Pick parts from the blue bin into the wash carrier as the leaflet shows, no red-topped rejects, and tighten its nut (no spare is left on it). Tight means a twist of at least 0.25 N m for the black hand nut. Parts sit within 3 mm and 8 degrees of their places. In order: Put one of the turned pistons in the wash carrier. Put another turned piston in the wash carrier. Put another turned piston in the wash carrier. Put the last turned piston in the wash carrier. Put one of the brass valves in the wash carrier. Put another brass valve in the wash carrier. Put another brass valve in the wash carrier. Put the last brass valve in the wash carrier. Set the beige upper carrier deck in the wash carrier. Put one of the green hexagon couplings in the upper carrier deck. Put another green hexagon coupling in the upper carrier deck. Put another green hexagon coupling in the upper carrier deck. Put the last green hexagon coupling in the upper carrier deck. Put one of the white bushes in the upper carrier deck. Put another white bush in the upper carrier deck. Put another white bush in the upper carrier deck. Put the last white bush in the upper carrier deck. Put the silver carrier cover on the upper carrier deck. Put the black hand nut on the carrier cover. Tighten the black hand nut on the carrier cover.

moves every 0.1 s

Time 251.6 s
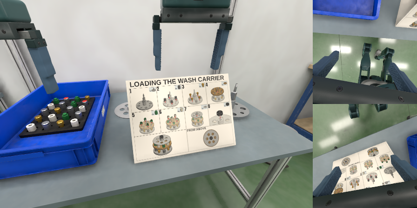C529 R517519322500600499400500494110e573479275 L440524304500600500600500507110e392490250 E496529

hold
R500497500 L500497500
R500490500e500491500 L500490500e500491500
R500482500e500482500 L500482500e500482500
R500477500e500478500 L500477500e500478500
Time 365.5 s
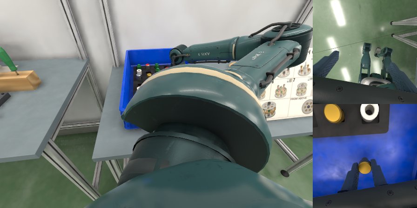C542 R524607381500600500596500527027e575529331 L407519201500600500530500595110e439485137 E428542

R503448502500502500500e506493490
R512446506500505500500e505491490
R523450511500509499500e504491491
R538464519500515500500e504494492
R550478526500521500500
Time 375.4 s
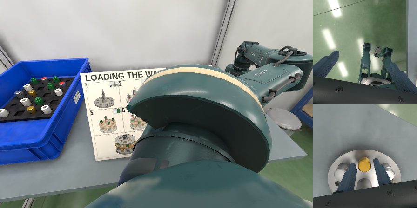C542 R598609397499600499569500428038e580541326 L407520201500600500530500595110e439485137 E428542

R493457502500496500500
R481452504500491500500e500477497
R466456506500484500500e499480498
R452466508500478499506e497483502
R442478510500473499500e494488507
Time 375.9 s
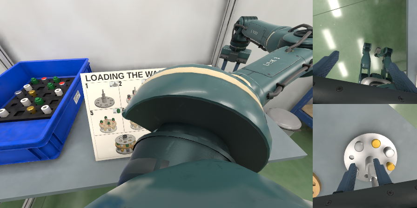C542 R584586400500600499584500446042e580529325 L407520201500600500530500595110e439485137 E428542

R436487511500470500500e491494513
R434490512500469500500e488497517
R436491512500470500500e485498520
R440492510500471500500e483499522
R450493508500476501500e484500520
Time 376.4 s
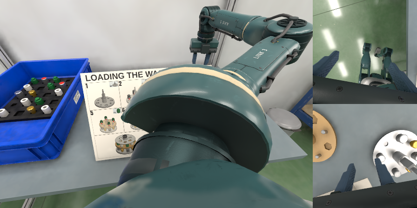C542 R550580406501600500600499500044e573527334 L407520201500600500530500595110e439485137 E428542

R464495506500484501500e488501514
R480497504500491500500
R493499501500496500500
R499500500
hold
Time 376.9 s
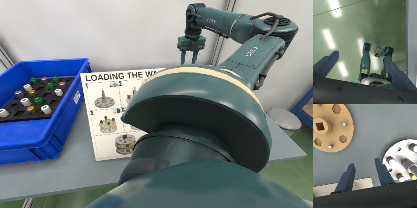C542 R539579407500600500599500517044e569527338 L407520201500600500530500595110e439485137 E428542

hold
B503501501
B510502505
B520504512
B530506518
B540509523
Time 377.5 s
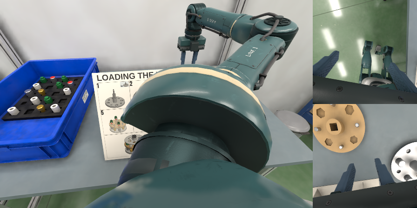C542 R539579407500600500599500517044e569527338 L407520201500600500530500595110e439485137 E428542

B548511527
B554512531
B559513534
B563514536
B564515537
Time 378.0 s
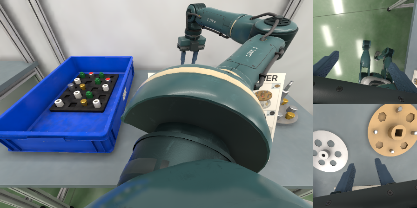C542 R539579407500600500599500517044e569527338 L407520201500600500530500595110e439485136 E428542

B564515537
B562514536
B559513534
B554512531
B546511527
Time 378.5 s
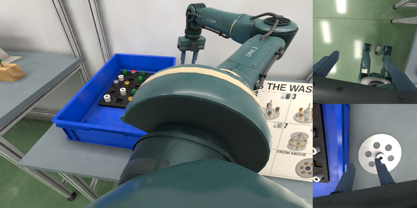C542 R539579407500600499599500517044e569527338 L407520201500600500530500595110e440485136 E428542

B538509523
B529506517
B520504511
B510502505
hold
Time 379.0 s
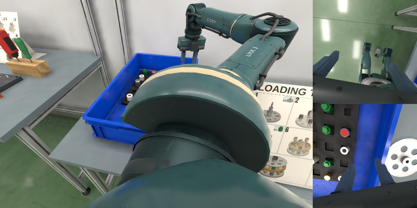C542 R540579407500600500599500517044e569527338 L407520201500600500530500595110e440485137 E428542

hold
hold
hold
R490501502500496500500
R479504504500490500500
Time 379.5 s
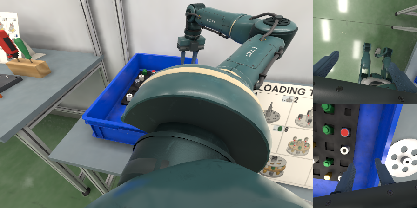C542 R538579408500600500598500519044e568527339 L407520201500600500530500595110e439485137 E428542

R463507507500483500500
R449509509500477500500
R440511510500472500500e468513528
R437512511500470500500
R438515511500471500500
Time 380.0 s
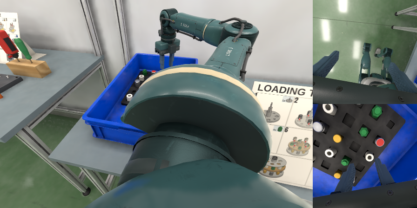C542 R510584412500600499580501560044e554532351 L407520201500600500530500595110e439485136 E428542

R443521510500474499500
R456529508500480500500
R472535505501487500500
R486532502501493501500
R495525501
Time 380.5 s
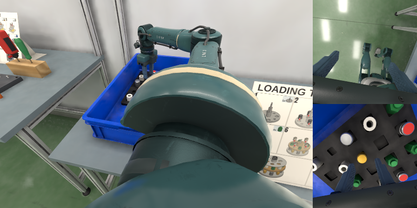C542 R490600416500600500556500583044e538538359 L407520201500600500530500595110e439486136 E428542

R499513500500500500500
R500504500500500500500
hold
hold
hold
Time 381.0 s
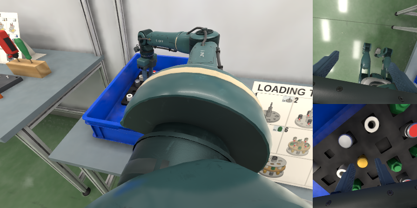C542 R489603416500600500556500583044e537538359 L407520201500600500530500595110e439486137 E428542

R500506496499500500500
R500514493
R500518495
R500518498500500500460
R499512500500500500460
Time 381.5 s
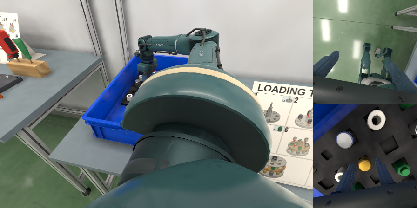C542 R489610414500600499556501583039e537538359 L407520201500600500530500595110e439486137 E428542

R500504500499500500461
R500500500
hold
hold
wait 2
R501489500
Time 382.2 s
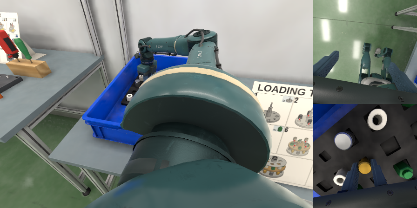C542 R489611414500600498556502583027e537539359 L407520201500600500530500595110e439486136 E428542

R503476500501501500500
R512460498501503500500
R524450497500506500500
R539450495499509500500e530489486
R550455493499512500500e535488481
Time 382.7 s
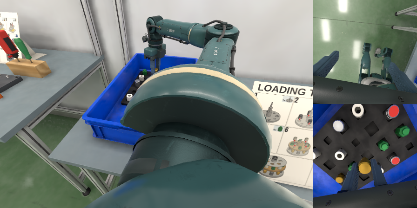C542 R503587413500600499564501576027e547533355 L407520201500600500530500595110e439485137 E428542

R554460492500513500500e534488480
R552464493500513500500e530489479
R540473495500510500500
R526483496499506499500
R512492498499503499500
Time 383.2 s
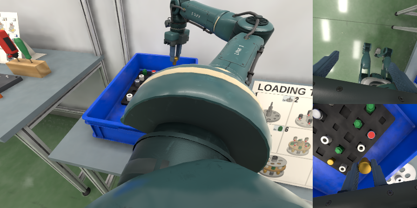C542 R524572409500600498577501564027e561528346 L407520201500600500530500595110e439485137 E428542

R504497500
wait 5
R500500500
hold
R500500500
hold
hold
B497499497
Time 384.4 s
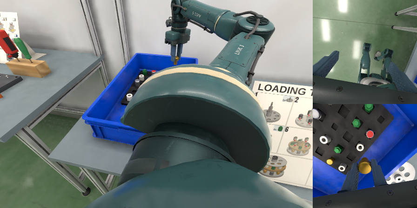C542 R524572410500600498577501563027e561528345 L407520201500600500530500595110e439485137 E428542

B489496489
B478493477
B467490466
B458487456
B450485447
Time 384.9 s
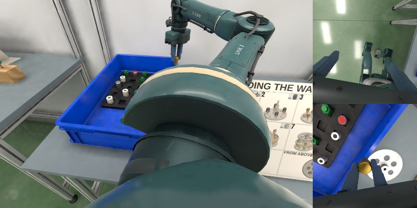C542 R524572410500600498577501563027e561528346 L407520201500600500530500595110e439485137 E428542

B444484441
B440483437
B438482436
B439483436
B441483438
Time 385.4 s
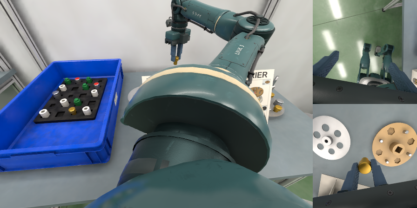C542 R524572410500600498577501563027e561528345 L407519201500600500530500595110e439485136 E428542

B447485444
B454487452
B463489460
B472491470
B484494482
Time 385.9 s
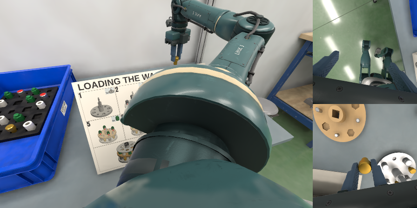C542 R524572410499600498577502563027e560528345 L407519201500600500530500595110e439485137 E428542

hold
hold
hold
hold
hold
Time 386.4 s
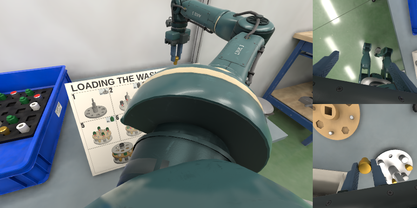C542 R524572410500600498577501563027e561528346 L407520201500600500530500595110e439485137 E428542

hold
hold
hold
R510504500500502500500
R522510501500505500500
R538517502500509500500
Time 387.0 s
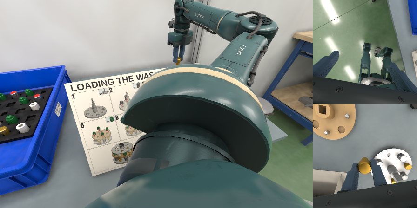C542 R529575410500600498580501560027e563527344 L407520201500600500530500595110e439485137 E428542

R550525502501511500500
R553533502501511500500e516507487
R548539502501510500500e513512489
R534542501500508499500e507512494
R520541500500505499500e503512498
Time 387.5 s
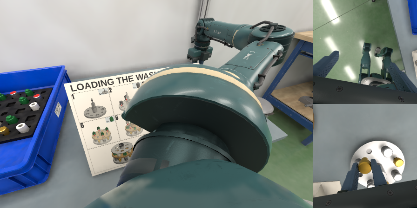C542 R553594411500600499590501544027e570531338 L407519201500600500530500595110e439485137 E428542

R509535500
R504526500
R501514500
hold
hold
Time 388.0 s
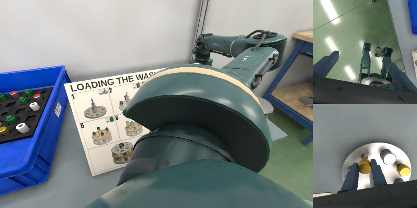C542 R556606411500600499591500543027e570535339 L407520201500600500530500595110e439485137 E428542

R500499500
hold
hold
R499499500
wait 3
R499502502
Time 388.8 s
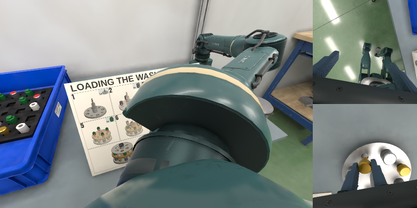C542 R556606411500600499590500543027e570535339 L407520201500600500530500595110e439485137 E428542

R499505504499501501500
R499508503
R500509501
R500510500
R500509500
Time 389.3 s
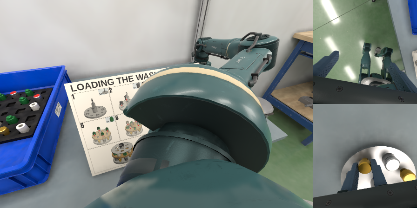C542 R556611412499600499591501542027e568537341 L407520201500600500530500595110e439485137 E428542

R500505500
hold
hold
R500501500500500500511
hold
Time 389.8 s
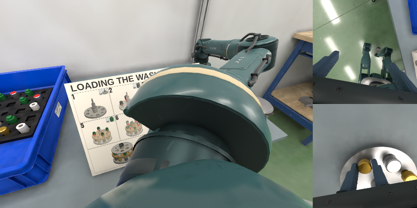C542 R556611412499600499591501542034e568537341 L407520201500600500530500595110e439485137 E428542

hold
hold
R500494500
R499485500500499500500
R494472497500496500500
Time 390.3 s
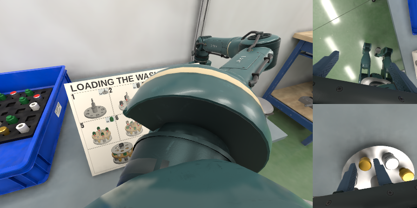C542 R555607412499600499590501543038e568536340 L407520201500600500530500595110e439485137 E428542

R485458494500493500500e506489493
R472454489500487499506
R458458484500480499500
R449465481500476500500
R448470481500475500500
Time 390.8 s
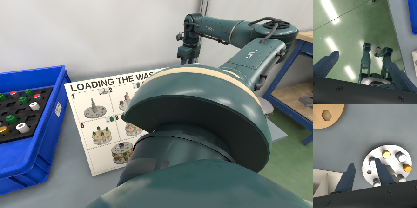C542 R535585404500600500571500570044e570529338 L407520201500600500530500595110e439485137 E428542

R456477483500478500500e495499505
R469484488500485500500
R482491493500492501500
R492497497
R498500500499499500500
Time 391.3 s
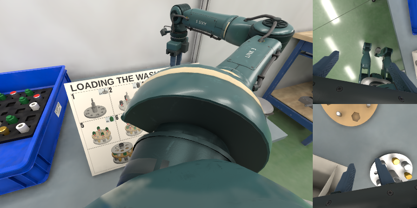C542 R523578400500600500556500583044e568528339 L407519201500600500530500595110e439485137 E428542

hold
R500500500
B502501501
B507503503
B514507506
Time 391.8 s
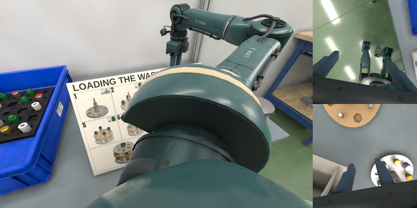C542 R523578400500600499556501583044e568528340 L407519201500600500530500595110e440485137 E428542

B522511509
B529515512
B535518515
B540520518
B546523521
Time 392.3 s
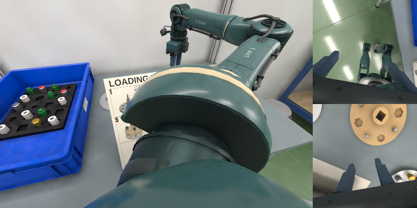C542 R523578400500600499556500583044e571528339 L407519201500600500530500595110e441485138 E428542

B551526523
B555528524
B557530525
B559531526
B561532527
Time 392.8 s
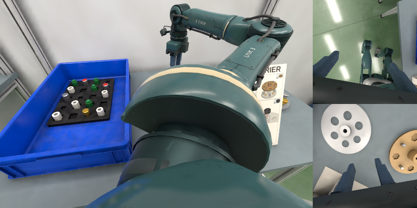C542 R523578400500600499556500583044e572528340 L407519201500600500530500595110e442485138 E428542

B562532528
B562532528
B560531527
B558530526
B555529524
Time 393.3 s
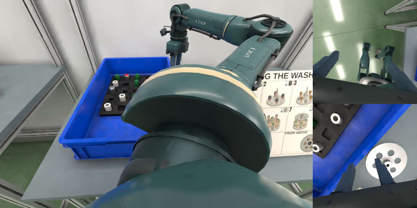C542 R523578400500600499556500583044e572528340 L407519201500600500530500595110e442485138 E428542

B553527523
B548525521
B543522519
B537519516
B531516514
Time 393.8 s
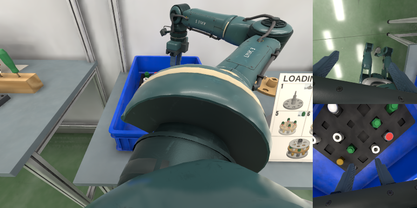C542 R523578400501600499556500583044e570528340 L407519201500600500530500595110e441485137 E428542

B525512511
B518508508
B510505505
hold
hold
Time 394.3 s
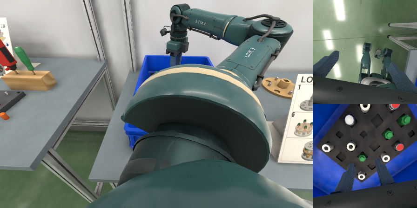C542 R523578400501600499556500583044e568528340 L407519201500600501530500595110e439485137 E428542

hold
hold
hold
hold
hold
R501503493500497500500
